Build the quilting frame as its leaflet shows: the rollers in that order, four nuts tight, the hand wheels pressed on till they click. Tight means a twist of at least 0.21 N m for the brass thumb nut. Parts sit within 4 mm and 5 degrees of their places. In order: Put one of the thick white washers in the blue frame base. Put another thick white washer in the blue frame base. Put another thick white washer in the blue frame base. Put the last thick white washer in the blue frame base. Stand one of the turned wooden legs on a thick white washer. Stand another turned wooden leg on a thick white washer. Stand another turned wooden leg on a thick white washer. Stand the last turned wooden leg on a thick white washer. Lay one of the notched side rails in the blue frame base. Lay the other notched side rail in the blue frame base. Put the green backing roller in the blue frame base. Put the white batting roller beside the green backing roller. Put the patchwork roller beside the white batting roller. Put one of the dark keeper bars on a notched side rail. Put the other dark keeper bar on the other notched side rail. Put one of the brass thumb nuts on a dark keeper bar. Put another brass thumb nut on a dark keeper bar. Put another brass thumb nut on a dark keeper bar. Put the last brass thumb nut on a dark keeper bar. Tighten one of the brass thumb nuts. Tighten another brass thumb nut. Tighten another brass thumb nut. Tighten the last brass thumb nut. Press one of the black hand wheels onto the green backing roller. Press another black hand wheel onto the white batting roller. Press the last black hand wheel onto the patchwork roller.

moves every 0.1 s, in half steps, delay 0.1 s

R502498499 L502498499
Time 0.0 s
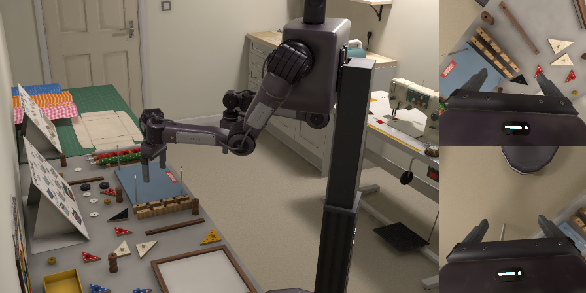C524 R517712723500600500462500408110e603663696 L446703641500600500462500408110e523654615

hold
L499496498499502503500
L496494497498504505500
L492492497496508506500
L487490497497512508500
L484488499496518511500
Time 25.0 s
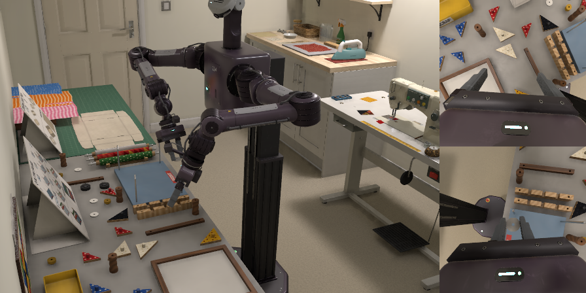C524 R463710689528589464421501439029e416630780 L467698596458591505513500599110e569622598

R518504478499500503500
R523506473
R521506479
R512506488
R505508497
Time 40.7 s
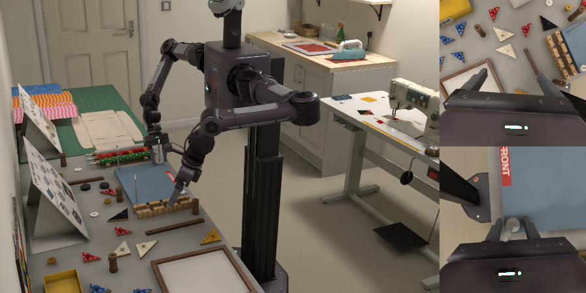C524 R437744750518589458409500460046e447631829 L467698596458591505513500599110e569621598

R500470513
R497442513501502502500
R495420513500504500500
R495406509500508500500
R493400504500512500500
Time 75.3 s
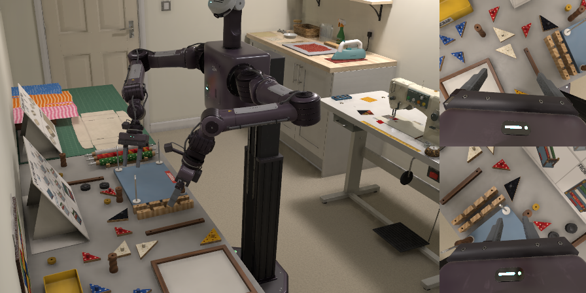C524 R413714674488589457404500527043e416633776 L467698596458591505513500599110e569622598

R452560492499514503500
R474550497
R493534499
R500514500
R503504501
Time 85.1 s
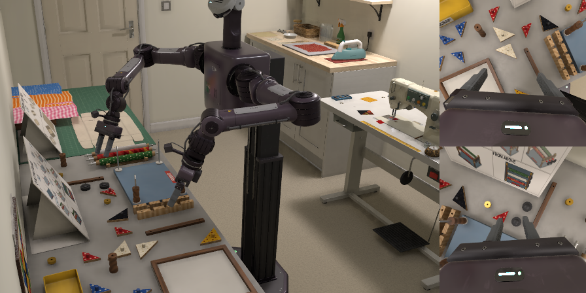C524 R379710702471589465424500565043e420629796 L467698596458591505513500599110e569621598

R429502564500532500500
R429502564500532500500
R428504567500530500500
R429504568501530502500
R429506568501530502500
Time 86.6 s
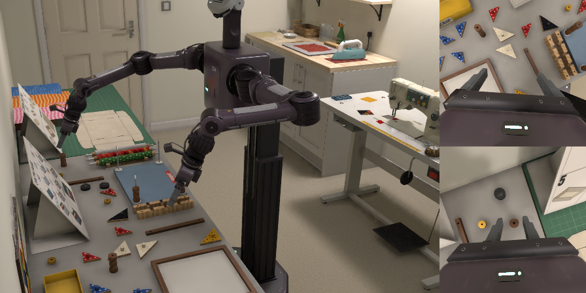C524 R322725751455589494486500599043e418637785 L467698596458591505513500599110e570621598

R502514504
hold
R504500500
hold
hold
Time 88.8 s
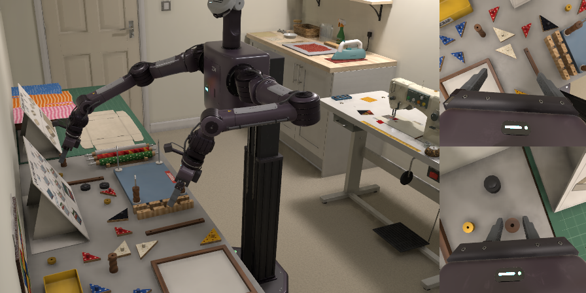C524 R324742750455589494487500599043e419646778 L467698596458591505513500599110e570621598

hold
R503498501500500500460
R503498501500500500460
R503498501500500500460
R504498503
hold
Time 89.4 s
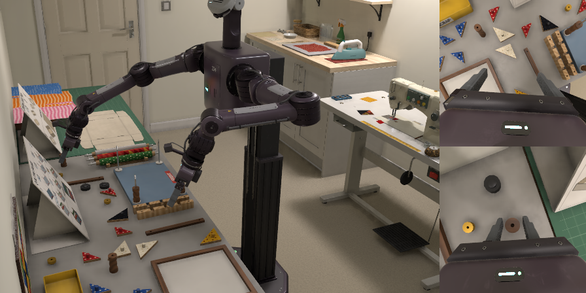C524 R324742750456589494487500599041e419646777 L467698596458591505513500599110e570621598

R504498503500500500467
hold
hold
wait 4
R504484500
R504466500
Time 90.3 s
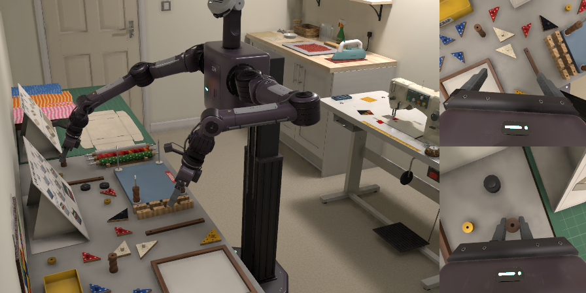C524 R324742750456589494487500599026e419645778 L467698596458591505513500599110e570621598

R504442503
R508426503500498500500
R531426496500492500500
R559438489500486500500
R577452484500482500500
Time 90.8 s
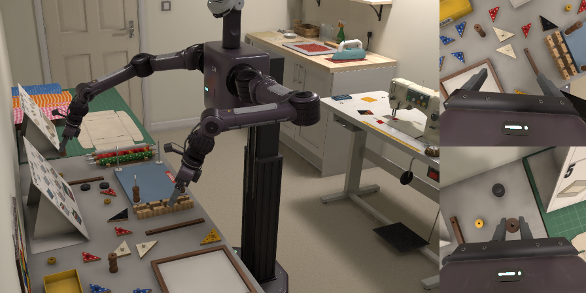C524 R328725749455589492483500598026e420635794 L467698596458591505513500599110e570621598

R587464482499480498500
R591468482499478498500
R594468483499476498500
R593470486499476498500e532482551
R593472486500476500500e531484545
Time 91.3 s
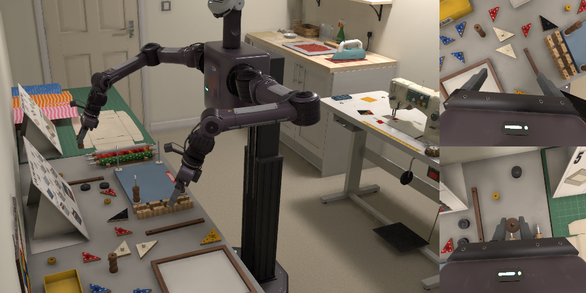C524 R353714744458589483463500593026e430629812 L467698596458591505513500599110e569621598

R595476485500474500500e531488540
R596478482499476498500e529490537
R597478479499478498500
R595480480499480498500
R585480483500484500500
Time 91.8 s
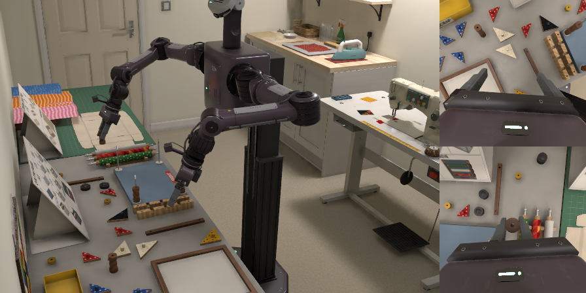C524 R379708739462589474443500582026e439627823 L467698596458591505513500599110e569621598

R575480485500488500500
R556484488499492498500
R536490491
R522494496500498500500
R515496499
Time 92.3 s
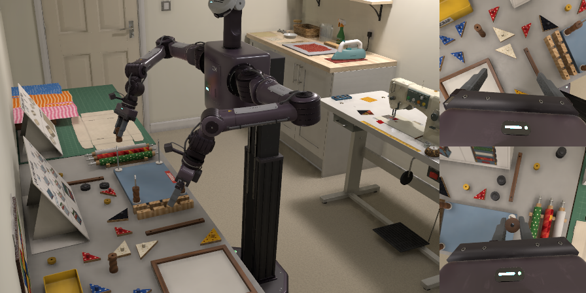C524 R394703735465589471437500577026e442626825 L467698596458591505513500599110e569622598

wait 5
R501500502
hold
hold
hold
R492502493
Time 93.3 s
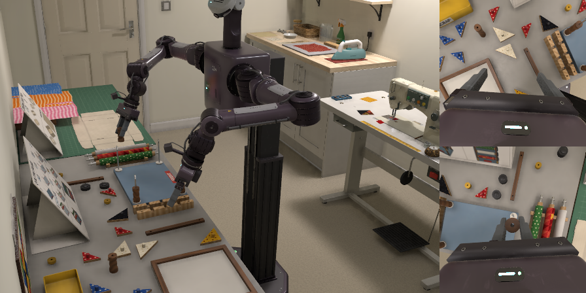C524 R396703735465589471436500577026e442626825 L467698596458591505513500599110e569622598

R482506486
R479508484
R481510485
R490508489500500500500
R499506498
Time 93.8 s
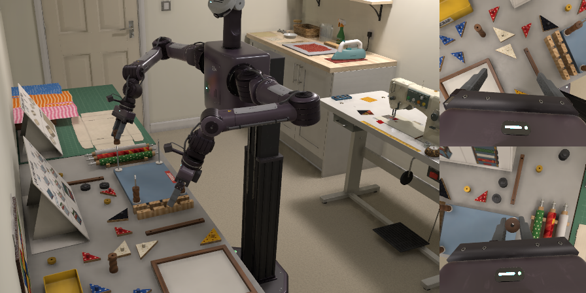C524 R391706731465589471436500577026e437627821 L467698596458591505513500599110e569622598

R504506503
R502508504
R501508502
R501506502
R501508502
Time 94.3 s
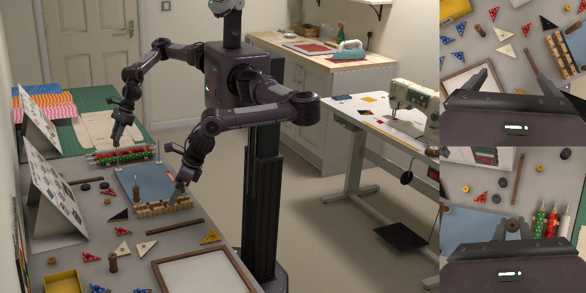C524 R391708731465589471436500577026e437628821 L467698596458591505513500599110e569621598

R501504502
R501500502
hold
hold
R503512501
R503528501
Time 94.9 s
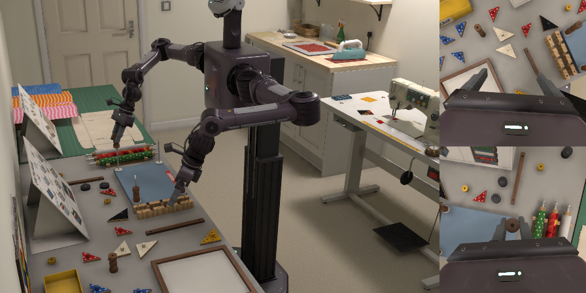C524 R391709731465589471436500577026e437628821 L467698596458591505513500599110e569621598

R503548501
R503560501
R504568503e490518485
R503568501e487516482
R501562502
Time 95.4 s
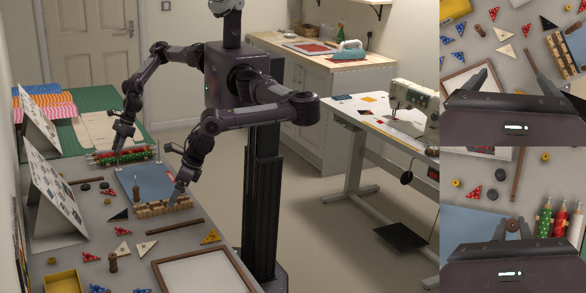C524 R391725731465589471436500577026e434633818 L467698596458591505513500599110e569622598

R502554504
R501536502
R501518502500500500517
R504506503
R504502503
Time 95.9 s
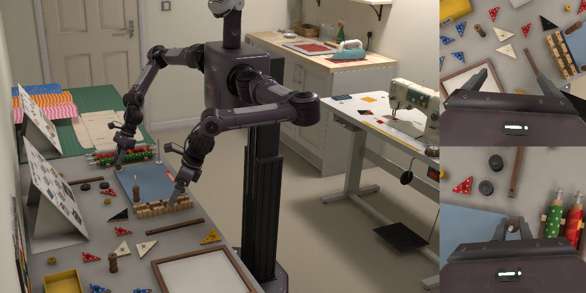C524 R391736731465589471436500577026e433636816 L467698596458591505513500599110e569622598

hold
hold
hold
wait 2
R504488503 L494504496
R506474508 L482510491500498500460
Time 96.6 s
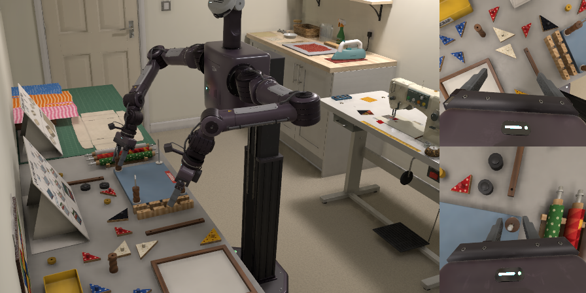C524 R391736731465589471436500577043e434636816 L467698596458591505513500599110e569622598

R511452513 L464520477500496500460
R515436522500498500500 L448528467499494503460
R511434541500494500500 L439534461499490503500
R508438561501488497500 L434536457499488503500
R505442573501484497500 L434536457499486503460
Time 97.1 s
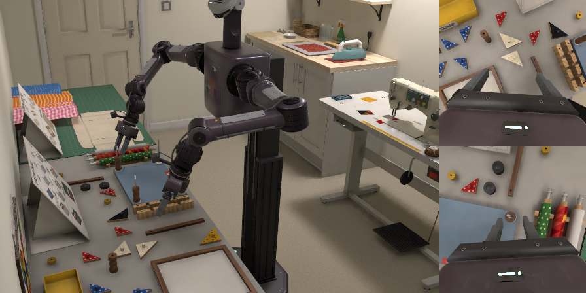C524 R394721739466589470434500575043e444629827 L454706587457590503507500600091e554627592

R502442577501484497500 L434536457499486503460
R502444577502484499500 L434538457499486503500
R501446575504484498500 L432538453499486503500
R499450572501486497500 L435538454498486501500
R500454563501488497500 L434536457498488501500e419522504
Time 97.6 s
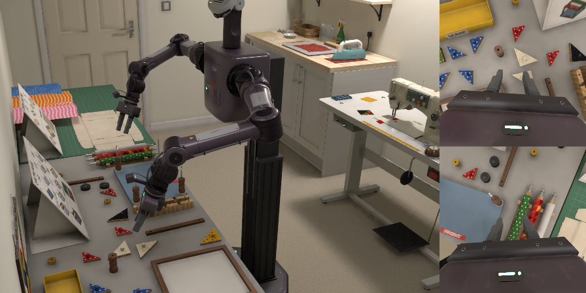C524 R394705759472590467423500564043e463625838 L434717574456590497493500600044e534634589

R501466547 L439534461499490503500e419518507
R502480528 L443528466499492503500e427520511
R504492513500500500500 L460520473
L478510482498498501500
L494504492
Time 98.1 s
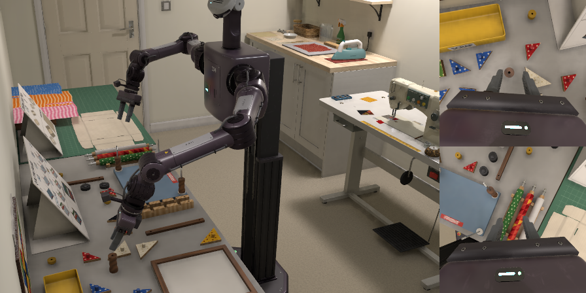C524 R394699768475591466421500561043e468625840 L419726565456589494487500599044e517638592

R503498501 L500500500
hold
hold
hold
hold
L502508499
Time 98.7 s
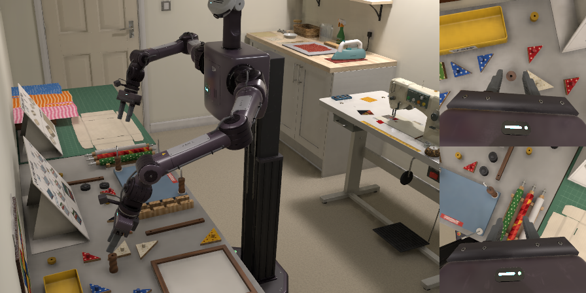C524 R394699768475591466421500561043e468624840 L419726564455589493486500599044e517639592

L504520498
L504536498
L502546499
L503546501
L503540501
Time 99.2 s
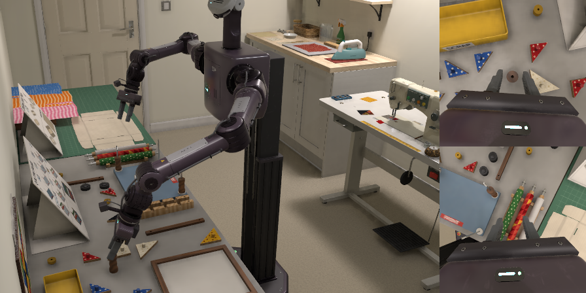C524 R394699768475591466421500561043e468624840 L419735564455589494486500599044e514643594

L503526501
L504516500
L502506499
hold
hold
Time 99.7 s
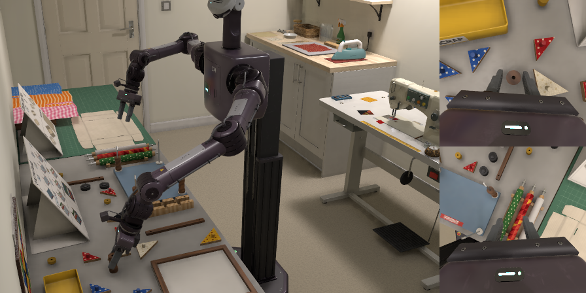C524 R394699768475591466421500561043e468624840 L419741563455589493486500599044e512645595

L503498501500500500460
L503498501500500500460
L503498501500500500460
hold
L503498501501500502460
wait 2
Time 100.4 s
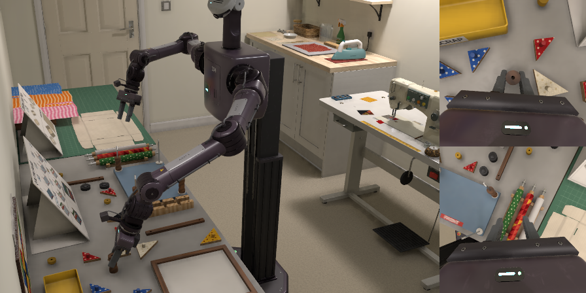C524 R394699768475591466421500561043e468624840 L419741563455589494486500599027e513645595

hold
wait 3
L501486502
L501468502
L501438502500502500500
L502414504
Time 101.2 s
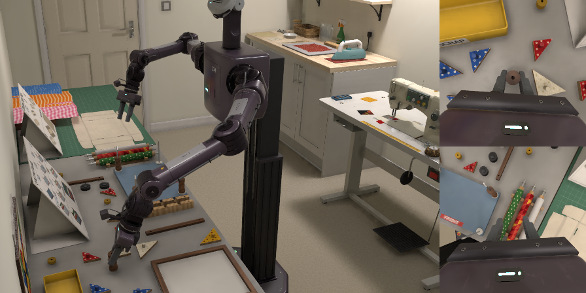C524 R394699768475591466421500561043e468624840 L419736564455589494486500599027e515642593

L502402504500506500500
L504402509500512500500
L507416537500514500500
L509436569500514500500
L511456590500516500500
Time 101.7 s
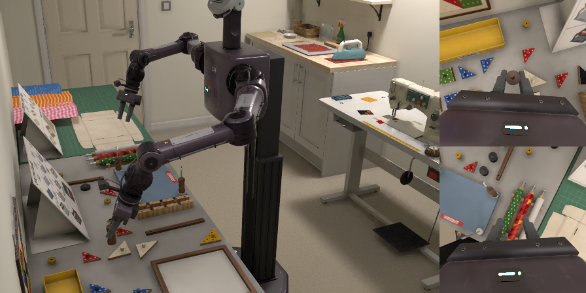C524 R394699768475591466421500561043e468624840 L420712569454589497495500600027e523633590

L511470599502518499500
L510478602502518499500
L508484603500520500500
L511488604500520500500
L511490604502522499500e489496501
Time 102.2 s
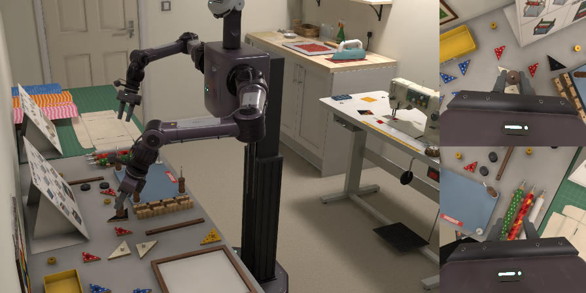C524 R394699769475591466421500561043e468624840 L422705597455589505513501599027e527632589

L511492604502522499500e485494501
L512494606500522500500
L513496603500522500500
L512496601500522500500
L513496603500524500500
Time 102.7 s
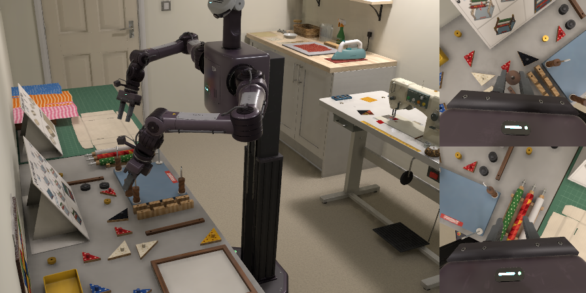C524 R394699769475591466421500561043e468624840 L425703626457589515533501594027e523632590

L513496603500524500500
L512496601502524499500
L511498599502524499500
L512500601500522500500
L513498603501522502500e444504518
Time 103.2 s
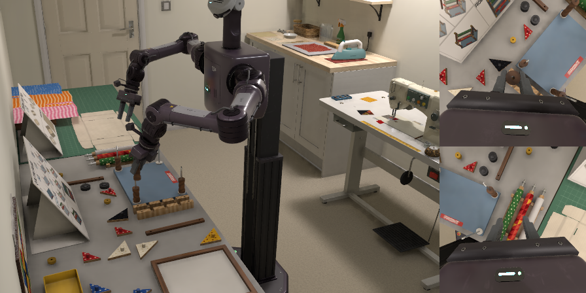C524 R394699769475591466421500561043e468624840 L427703655462589524554500584027e510635593

L512498601501522502500
L511498599500522500500
L513496598500524500500
L514494598500522500500
L514498596502520499500
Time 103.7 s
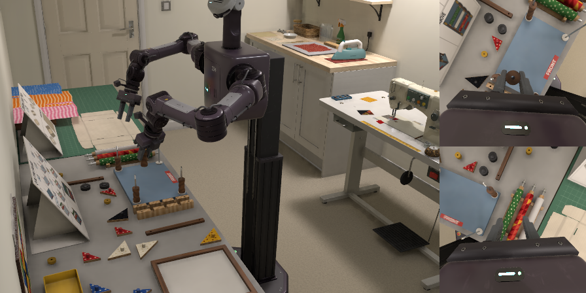C524 R394699769475591466421500561043e468624840 L430703684468589532571501570027e493636602

L514500596502520499500
L516502597500520500500
L517502599501520502500
L515502599501518502500
L516502601500516500500
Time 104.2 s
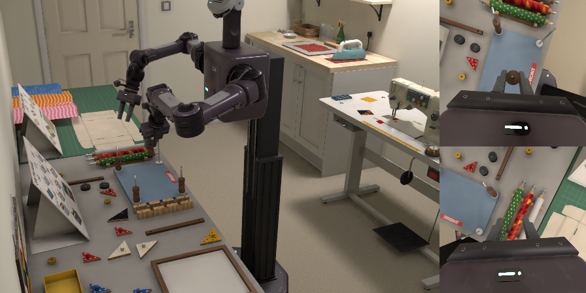C524 R394699769475591466421500561043e468624840 L434703711475589538583500555027e476639618

L514500602500516500500
L514500600501514502500
L512498592501512502500
L513498581500510500500
L509496560502506499500
